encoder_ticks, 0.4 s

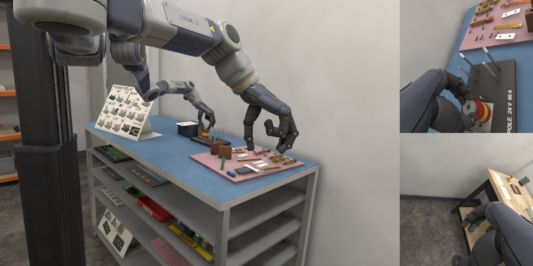R joints 65 97 -94 113 64 -60 58, 492 -240 257, 1 0 -100, 100 0 1, 49, tips 15 14 125, 24 79 126, 6 78 125, -10 40 66, -21 40 60. L joints 82 60 -46 34 76 -76 -79, 383 665 82, 2 -1 -100, -97 25 -2, 19, tips 15 -30 124, 25 -64 125, 6 -65 125, -10 -43 56, -22 -42 51. Torso joints 701. Base. Camera 344 -817 428, 1 97 -25, 100 0 4
2786,3156,976,3332,2776,1365,2703,49,15,14,125,24,79,126,6,78,125,-10,40,66,-21,40,60,2980,2725,1525,2440,2912,1186,1152,19,15,-30,124,25,-64,125,6,-65,125,-10,-43,56,-22,-42,51,701,0,0,2048

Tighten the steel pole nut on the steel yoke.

2787,3156,976,3333,2776,1365,2703,49,15,14,124,24,79,126,6,78,125,-10,40,66,-22,40,59,3033,2663,1507,2583,2833,1255,1351,18,15,-29,124,24,-65,125,6,-66,125,-11,-43,56,-21,-41,51,701,0,0,2048
